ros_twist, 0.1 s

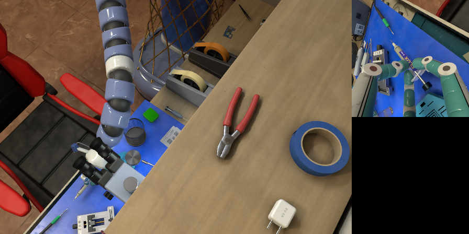R 944 306 796, 73 0 -68, -68 0 -73, 10, tips 0 -11 144, 13 5 145, -13 5 145. Camera 971 693 1926, -34 -23 -91, -58 81 1

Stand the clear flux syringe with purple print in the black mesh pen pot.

twist: {linear: {x: -0.001, y: -0.010, z: 0.050}, angular: {x: 0.00, y: 0.00, z: 0.00}}
gripper: {position: 0.000}
thumb: {thumb_x: 0.000, thumb_y: 0.000, thumb_z: 0.000}
index: {index_x: 0.000, index_y: 0.000, index_z: 0.000}
middle: {middle_x: 0.000, middle_y: 0.000, middle_z: 0.000}
